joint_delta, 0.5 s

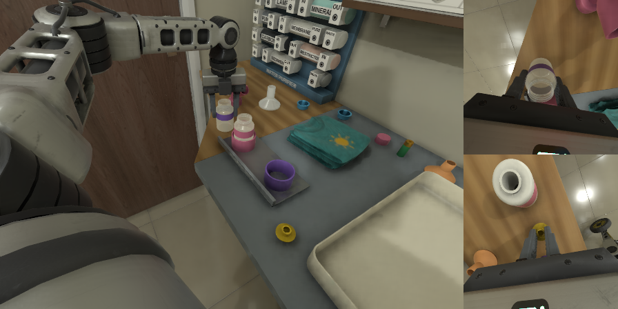R joints 108 76 -124 53 -92 81 -83, 357 -692 37, -14 -22 -97, -86 50 1, 16. L joints 102 61 -110 74 98 -83 59, 494 437 55, 0 0 -100, 74 -67 0, 51. Torso joints 377. Base. Head 42 43. Camera 101 55 395, 54 49 -68, 67 -74 0

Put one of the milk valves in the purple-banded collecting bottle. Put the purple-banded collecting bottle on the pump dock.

R522503507504486524497484 L511500492502504498501490 B500500500 E499500
